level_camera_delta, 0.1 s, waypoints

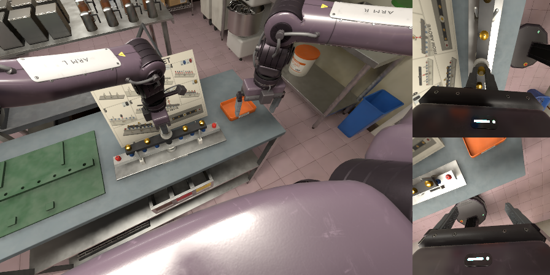R 163 456 392, 0 100 -1, 99 0 14, 110. L -152 523 368, 0 100 0, 38 0 -92, 17. Base. Camera 1478, 0 85 53, 100 0 0

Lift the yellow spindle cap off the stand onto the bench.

R500500501500499500500 L500489500500501500483 B500500500
